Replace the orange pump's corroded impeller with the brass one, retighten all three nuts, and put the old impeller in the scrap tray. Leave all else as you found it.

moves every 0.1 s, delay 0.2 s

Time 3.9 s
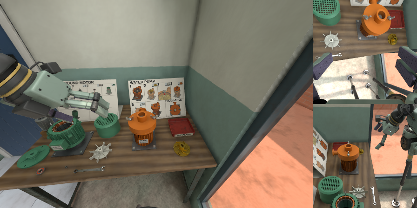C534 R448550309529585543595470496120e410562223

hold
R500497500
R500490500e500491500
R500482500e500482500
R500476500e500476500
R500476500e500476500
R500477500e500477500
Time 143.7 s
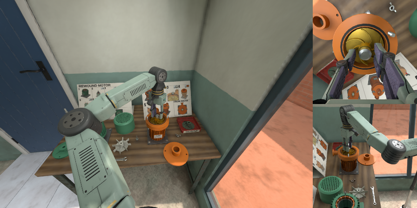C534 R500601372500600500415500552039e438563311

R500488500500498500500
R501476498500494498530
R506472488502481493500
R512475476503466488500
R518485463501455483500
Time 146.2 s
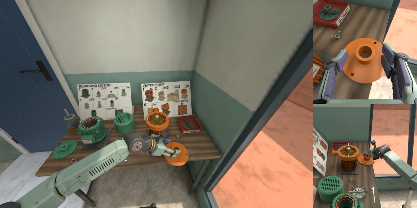C534 R521629336572562532540500408069e408597258

R510517504
R507511502
R503506501
R501503501
hold
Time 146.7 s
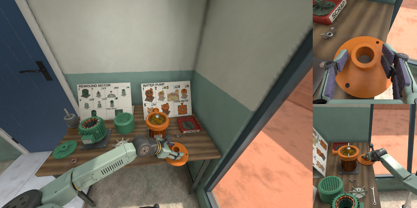C534 R526639338572561531540500408069e410602265

hold
R500500500500500500460
R500500500500501500460
R500500500500501500460
R500500500500500500460
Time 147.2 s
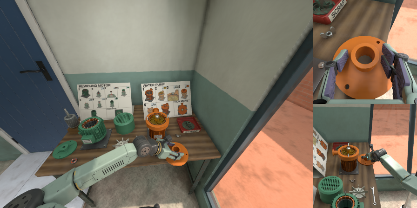C534 R527640338572562531540500408066e410602265

R500500500500500500460
R500500500500500500460
R500500500500500500490
R500500500500500500490
R500500500500500500490
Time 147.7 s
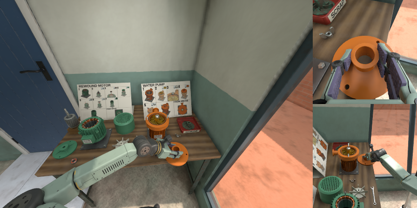C534 R527640339572562531539500408050e410602265

hold
R500498500
R500489500
R500477500
R500471499
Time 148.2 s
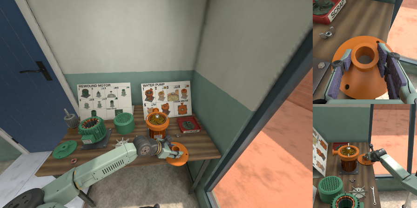C534 R527640338572562531539500408049e410602265

R500471499
R500481500
hold
hold
hold
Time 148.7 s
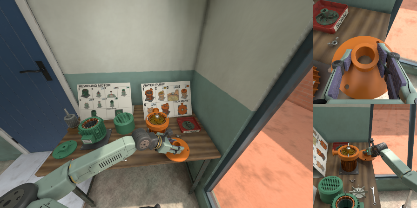C534 R527629338572562531539500408049e409596267

R499484499500498500500
R499470500500497500500
R499456500500496500500
R499451501500495500500
R498446503500494500500
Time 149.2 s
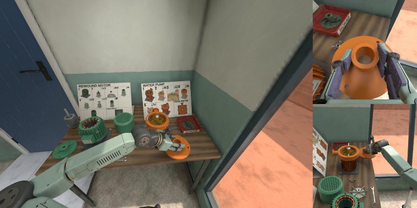C534 R527621338571562533542500409049e409593267

R495447506500494499500
R488452514501494499500
R481457523501494499500
R475467531500494499500
R471477537500494499500
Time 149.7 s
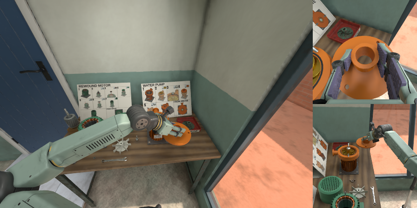C534 R523595342567563540551500414049e409577269

R467484540501494499500
R466489540501494499500
R466496540500494499500
R468503537500494500500
R478513526501495500500
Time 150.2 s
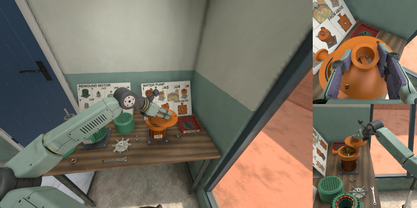C534 R507586362563562546560498420049e410576271

R488518512
R496512503500498500500
R499503500500499500500
R500498499
hold
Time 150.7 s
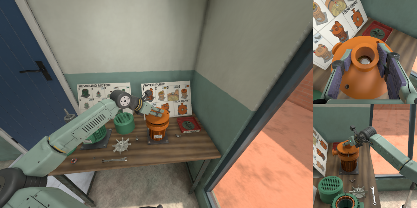C534 R499593371560562550564498424049e410580272

hold
R500499499
R500501499
R500504499
R499505499
R499505500
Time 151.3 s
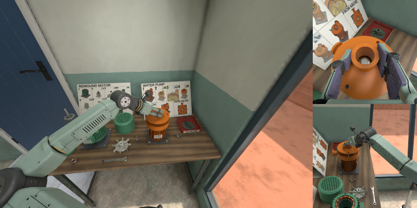C534 R499594371560562550564499423049e410580272

R500504500
hold
R499499499
hold
hold
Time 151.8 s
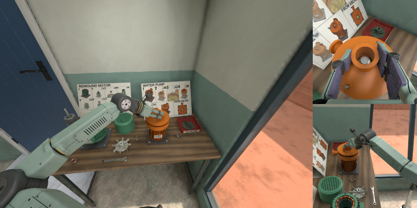C534 R500597372561562549564498423049e410582271

R500502500
R500507499
R500508499
R499504499
R499501500
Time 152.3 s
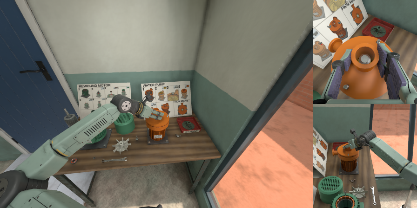C534 R499599371560562550564499423049e410583271

hold
R500501500
hold
R500503500500500500519
hold
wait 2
